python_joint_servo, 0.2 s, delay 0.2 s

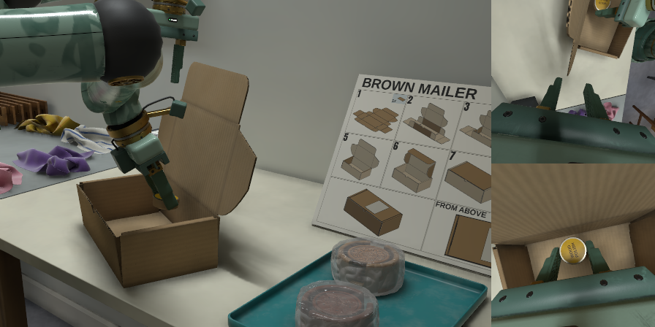R joints 105 9 -110 94 93 -83 117, 545 3 860, 39 -1 -92, -2 -100 0, 45. L joints 116 18 -99 47 156 -129 -14, 620 190 1038, -15 -5 -99, -99 0 15, 39. Torso joints 254. Base. Camera 219 -890 1196, 46 84 -28, 88 -47 0
right.servo_j([1.841, 0.156, -1.912, 1.634, 1.617, -1.456, 2.041])
right.gripper.move(0.045)
left.servo_j([2.030, 0.318, -1.735, 0.827, 2.730, -2.245, -0.243])
left.gripper.move(0.039)
torso.move(0.254)
base.move(0.000, 0.000, 0.000)

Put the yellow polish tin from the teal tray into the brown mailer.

right.servo_j([1.751, 0.136, -1.944, 1.573, 1.518, -1.406, 2.038])
right.gripper.move(0.041)
